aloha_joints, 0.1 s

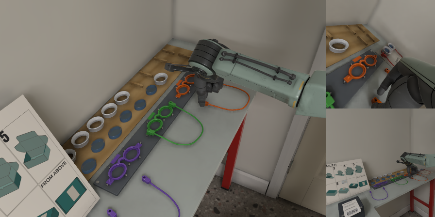R joints 7 -2 92 -37 -80 77, 479 -168 777, 0 -2 -100, 16 -99 2, 9, tips 19 36 149, 21 76 150, 8 52 89, -13 48 80. Torso joints 736. Base. Camera 218 587 1428, 36 -66 -66, -88 -47 0
[0.126, -0.037, 1.608, -0.643, -1.401, 1.340, 0.07, 0.019, 0.036, 0.149, 0.021, 0.076, 0.150, 0.008, 0.052, 0.089, -0.013, 0.048, 0.080, 0.736, 0.000, 0.000, 0.000]

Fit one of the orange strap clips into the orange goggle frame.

[0.127, -0.035, 1.596, -0.642, -1.392, 1.346, 0.07, 0.019, 0.036, 0.149, 0.021, 0.076, 0.150, 0.008, 0.052, 0.089, -0.013, 0.048, 0.079, 0.735, 0.000, 0.000, 0.000]
